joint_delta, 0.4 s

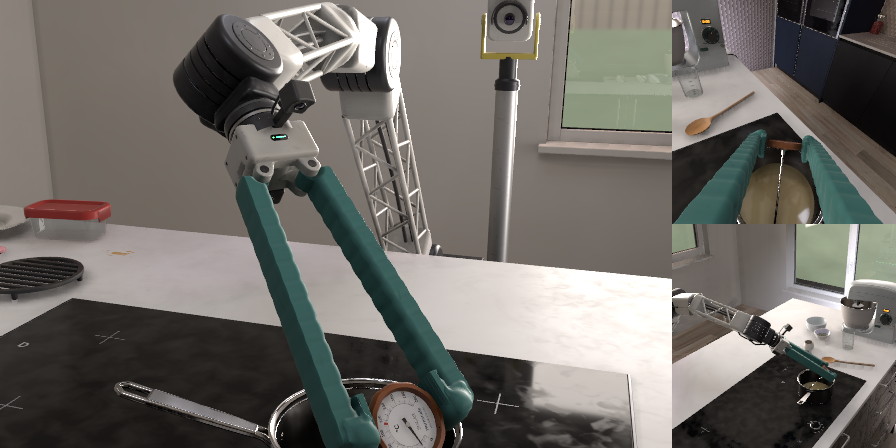R joints -1 36 59 45 57 114, 1224 261 126, 48 60 -64, 78 -63 0, 69. Torso joints 130. Camera 1759 389 443, -91 -31 -27, -32 95 0

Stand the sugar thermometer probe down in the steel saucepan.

R500501498498501502523
